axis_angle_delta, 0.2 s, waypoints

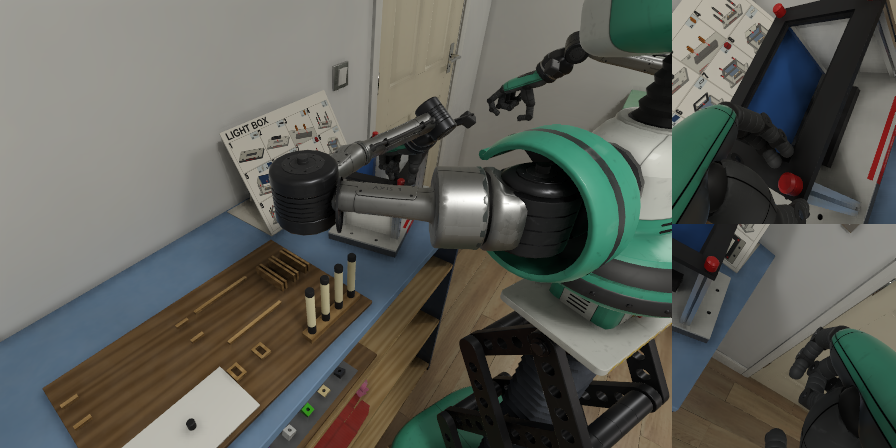R 442 -277 1141, 0 0 -100, 94 35 0, 30, tips 16 16 107, 16 78 108, 7 43 74, -10 40 66, -21 39 60. L 413 99 1077, 1 0 -100, -100 8 -1, 38, tips 15 -23 124, 22 -78 125, 6 -75 125, -10 -40 66, -21 -39 59. Base. Camera -204 629 1554, 69 -39 -60, -50 -87 -1

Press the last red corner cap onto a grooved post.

right position: 0.0 0.1 0.0; rotation: -0.11 0.27 0.95 0.8; gripper: 3.0; thumb: 0.0 0.0 0.0; index: 0.0 0.0 -0.1; middle: 0.0 0.0 0.0; ring: 0.0 0.0 0.0; little: 0.1 0.0 -0.1
left position: 0.0 0.0 -0.2; rotation: -0.40 0.68 0.62 0.5; gripper: 3.3; thumb: 0.0 0.0 0.0; index: 0.1 0.7 0.0; middle: 0.0 0.2 0.1; ring: 0.0 0.0 0.0; little: 0.0 0.0 0.0
base: 0.0 -0.1 0.0
